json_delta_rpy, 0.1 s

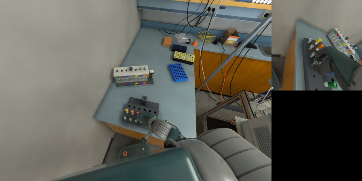R 275 -95 61, 7 1 -100, 88 47 6, 8, tips 15 35 124, 23 60 125, 6 56 125, -10 40 64, -21 40 57. Base. Head -13 58. Camera 117 -19 737, 52 -11 -85, -22 -98 0

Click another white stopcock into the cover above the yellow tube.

{"arm": {"position": {"x": 3.8, "y": -0.5, "z": 13.3}, "rotation": {"roll": 0.0, "pitch": 0.0, "yaw": 0.3}, "grip": 0.00, "little": {"little_x": -0.2, "little_y": 0.6, "little_z": -1.5}}}
